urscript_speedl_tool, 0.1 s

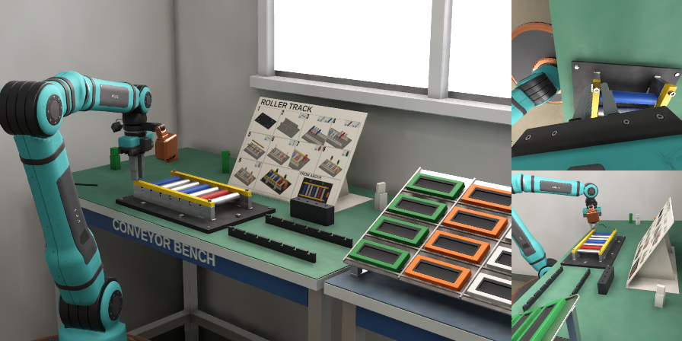R -350 607 2281, 0 100 0, 46 0 89, 18. Base. Camera 1508, 0 25 97, 100 1 0

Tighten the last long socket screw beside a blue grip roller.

speedl(in_tool([0.000, 0.000, 0.000, 0.02, 0.03, -2.06]), a=5)
rq_move(214)
set_base([0.000, 0.000, 0.00])
